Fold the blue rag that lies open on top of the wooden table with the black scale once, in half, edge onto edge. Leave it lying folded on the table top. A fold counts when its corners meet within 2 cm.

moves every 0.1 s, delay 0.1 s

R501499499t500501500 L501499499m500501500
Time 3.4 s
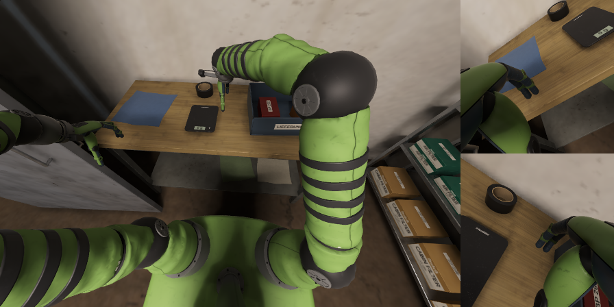C556 R493617409500600500507500600118t515472641i523610644m506610644e537535303 L384620339500600500492500400118t515527641i523390644m506390644e422522241

R494499498500500501500t500506502i500494500m500494500 L498499505t500495502i500506500m500506500
R482499498500499504500t500511502i500488500m500488500 L493499514500499501500t500489502i500512500m500512500
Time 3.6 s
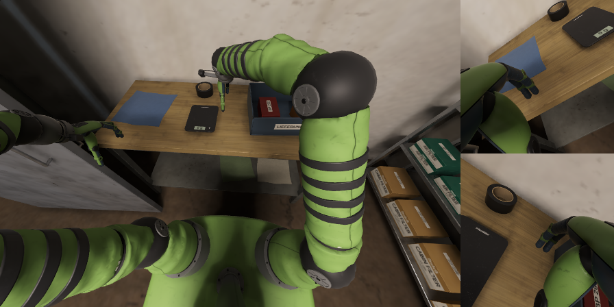C556 R493617409500600500507500600118t515473641i523610644m506610644e537535303 L384620339500600500492500400118t515528641i523390644m506390644e422522241

R465500498500499507500t500511504i500488500m500488500 L486500528499497502500t500489502i500512500m500512500
R451502499499499509500t500512501i500488500m500488500 L479502540499496503500t500491503i500512500m500512500
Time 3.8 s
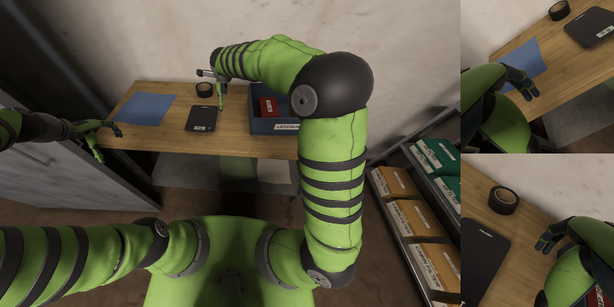C556 R489617409498600500507500600106t515480643i523601644m506602644e537535303 L383620342500600500493500400106t515520643i523398644m506398644e421521243

R441504499499498511500t500510500i500488500m500488500 L475504548498495503500t500491501i500512500m500512500
R436506498499498512500t500506498i500488500m500488500 L472505551499495503500t500491500i500512500m500512500
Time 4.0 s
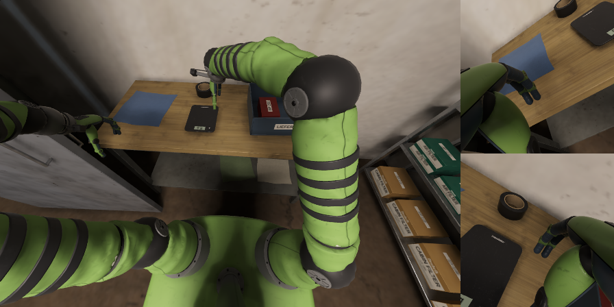C556 R480617409493600499506501600093t515487645i523595644m506595644e534536304 L379621349498600498495498400095t515516645i523405644m506405644e418521248

R435507498499498513500t500505499i500488500m500488500 L471506552499495503500t500495498i500512500m500512500
R435508497499498513500t500506501i500495500m500495500 L471507552499496504500t500498498i500505500m500505500
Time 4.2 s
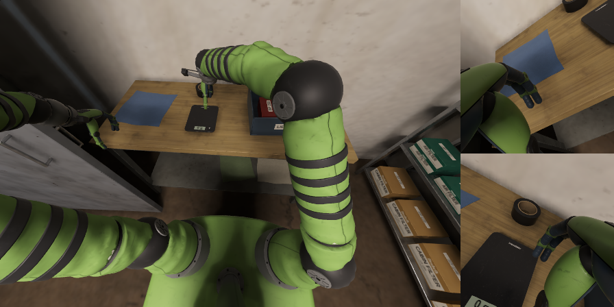C556 R466619409484599498504503600080t515490645i523585644m506586644e529541307 L373622360497600497499497400079t515510646i523415644m506415644e411523260

R435510498499498513500i500495500m500495500 L470509551499495504500t500499497i500505500m500505500
R436512498499498513500t500508499i500497500m500496500 L470511551499495504500t500492499i500503500m500503500
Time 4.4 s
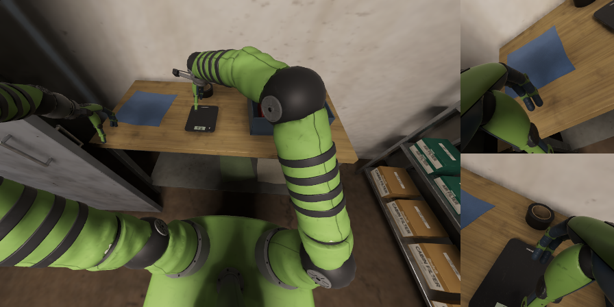C556 R458620409479598498503503600075t515493645i523583644m506583644e527542308 L369623366495600496501496400078t515511644i523417644m506417644e408524265

R436514498499498512500t500506500 L470512550499495504500t500489502
R437515498499498513500m500498500 L470513550499496504500t500496502i500503500m500502500
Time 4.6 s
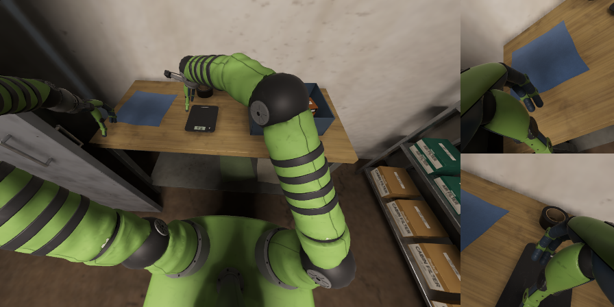C556 R444623408471596496502505600067t515498645i523580644m506580644e521548312 L362626377493600494505495400069t515504644i523420644m506420644e401528276

R437517498499498513500t500501500i500499500 L469515550499495504500t500486503i499511498m500506498
R437518498499498513500t500504501i500496499m500498499 L469516549499495504500t500497500i500500499m500501500
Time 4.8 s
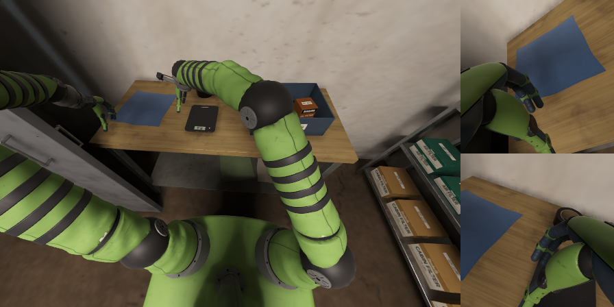C556 R435625408466594495500505600064t515501645i523580644m506579644e518551313 L358628383492599494507494400065t515502645i523421644m506421644e399530280

R437520498499498513500t500501500i500499500m500500499 L469518548499495504500t500492501i500504499m500502499
R438522498499499513500i500501500m500501500 L469519547499495503500t500502499i501494501m500497501
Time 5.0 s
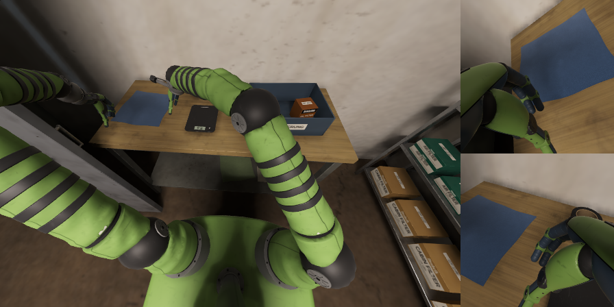C556 R424628408459591494499506600061t515502645i523578643m506578643e514556315 L353631392490599492510493401057t515496646i523425643m506423643e396534289

R439525498499499513500m500501501 L469521546499495503500
R440528498499498513500 L469523545499496504500i500496501
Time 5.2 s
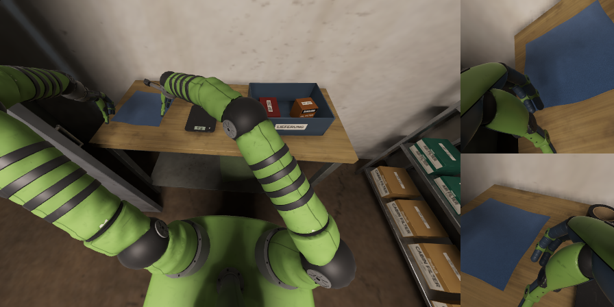C556 R413632408453588493498507600062t515502645i523579644m506579643e509563317 L347634399489599491513492401058t515496646i523423643m506422643e393539297

R447528498500498512500 L472523541499496504500
R456527499500499510500 L476522533499496504500
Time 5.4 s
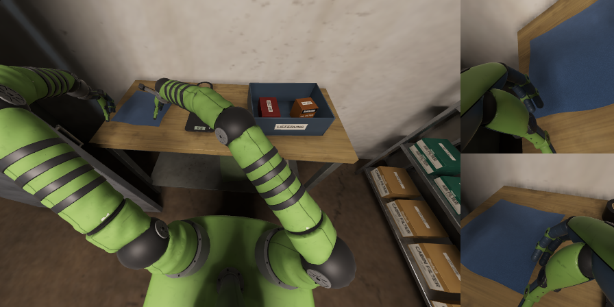C556 R400638407446584492496507600062t515502645i523579644m506579644e502575320 L341639409487599489516491402061t515497645i523421644m506421644e390549309

R467522499500499508500 L483518525t500501500
R476518498500499506500 L488514517500498502500
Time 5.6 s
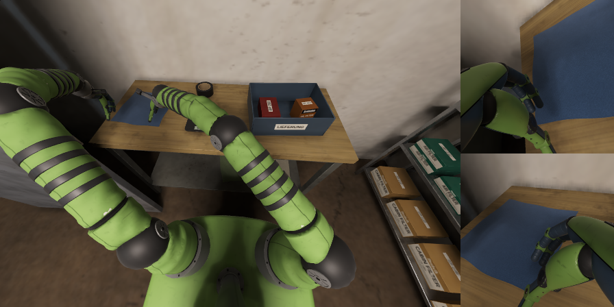C556 R395641407443581491495507600062t515502645i523579644m506579644e500579320 L338642413486598488518491402061t515497645i523421644m506421644e390552312

R486512499500499505500 L493510511
R493506498500500503500 L496505505
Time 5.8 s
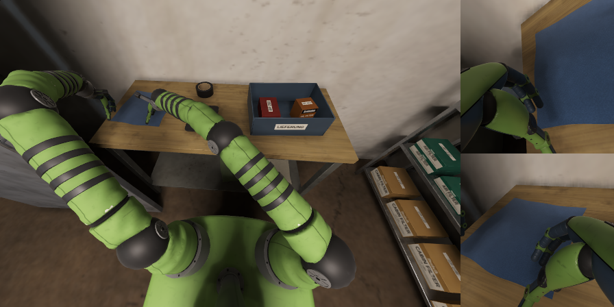C556 R391644407440580491494507600062t515502645i523579644m506579644e497585321 L336645416485598488519491402062t515498645i523421644m506421644e389555316

hold
hold
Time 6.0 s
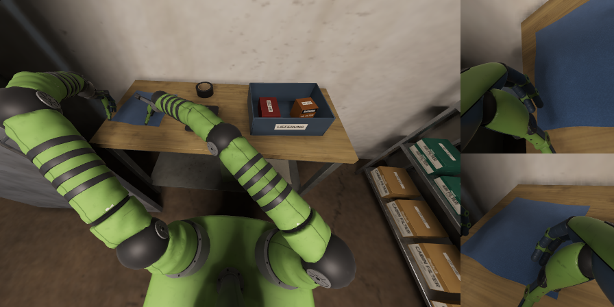C556 R390645407439579491494507600062t515502645i523579644m506579644e497588322 L335646417485598488519491402062t515498645i523421644m506421644e388557318

R502499499
hold
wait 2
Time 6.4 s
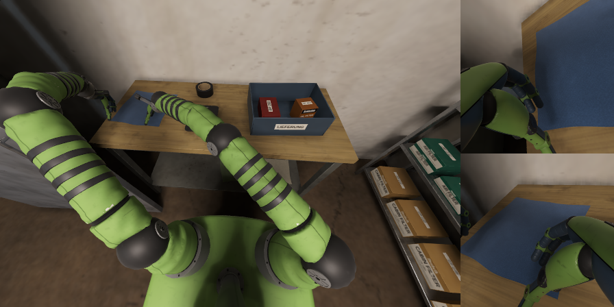C556 R390645407439578491494507600062t515502645i523579644m506579644e497588322 L335646417485598488519491402062t515498645i523421644m506421644e388558318

R502498498 L502497498
R502497498 L502496498
hold
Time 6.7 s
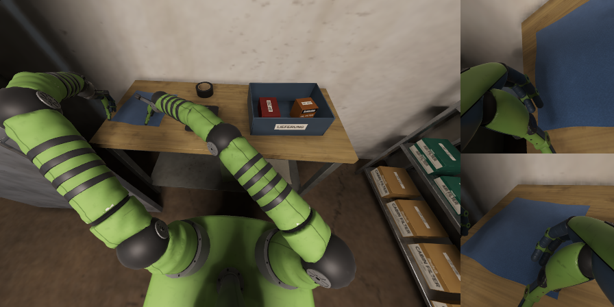C556 R390645407439578491494507600062t515502645i523579644m506579644e497588322 L335646417485598488519491402062t515498645i523421644m506421644e388557318

R502498498
hold
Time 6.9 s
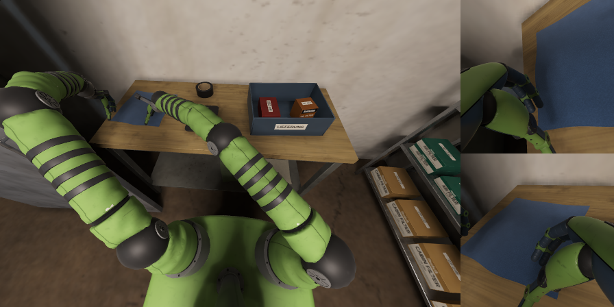C556 R390645407439578491494507600062t515502645i523579644m506579644e497587322 L335645417485598488519491402062t515498645i523421644m506421644e388557318

hold
hold
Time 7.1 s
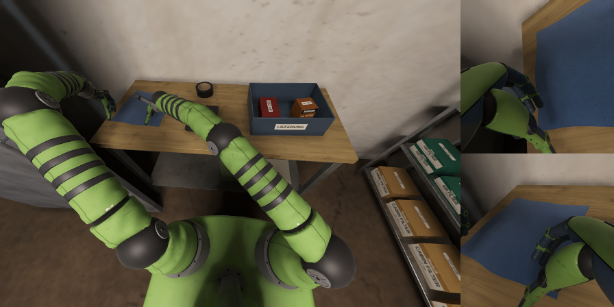C556 R390645407439578491494507600062t515502645i523579644m506579644e497587322 L335645417485598488519491402062t515498645i523421644m506421644e388557318

R501511498 L501511499
R501523498 L502523499500499501500
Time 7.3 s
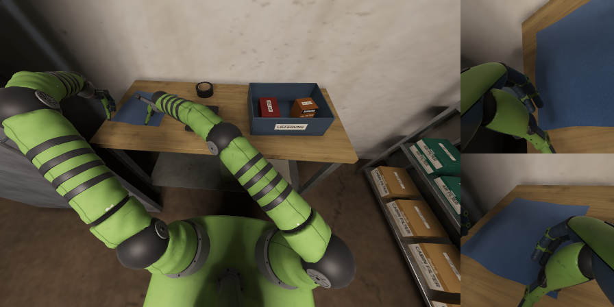C556 R390645407439578491494507600062t515502645i523579644m506579644e497587322 L335646417485598488519491402062t515498645i523421644m506421644e388557318

R501530498 L502530498
R501527499 L502527499
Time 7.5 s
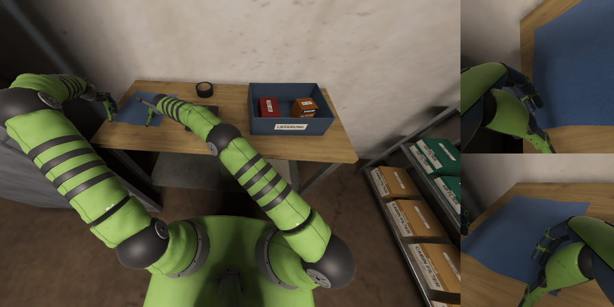C556 R390649407439579491494507600062t515502645i523579644m506579644e497588322 L335650417485598488520491402062t515498645i523421644m506421644e388558319

R502518499 L501519498
R502513498 L501513498
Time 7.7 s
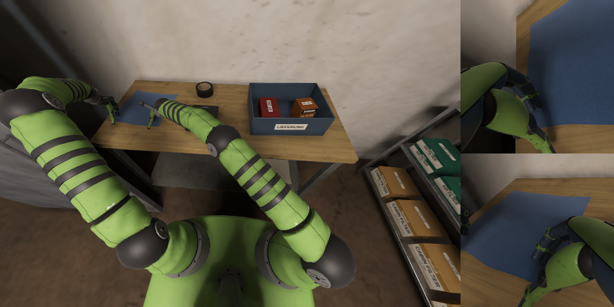C556 R390655407439578491494507600062t515502645i523579644m506579644e496590322 L335655416484598488520491402062t515498645i523421644m506421644e388560320

R501507498
L501502499
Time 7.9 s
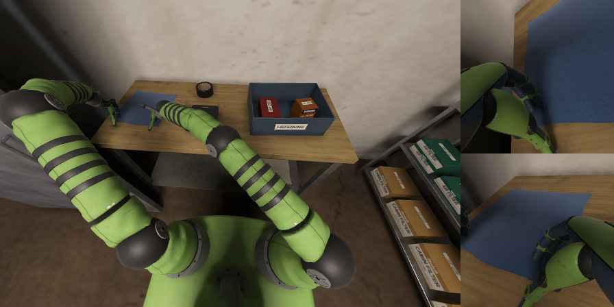C556 R390656407439578491494507600062t515502645i523579644m506579644e496591322 L335656416484598488520492402062t515498645i523421644m506421644e388560320

hold
hold
R505501493500497498500t500502500i500499500m500499500 L505502493t500499500i500501500m500501500
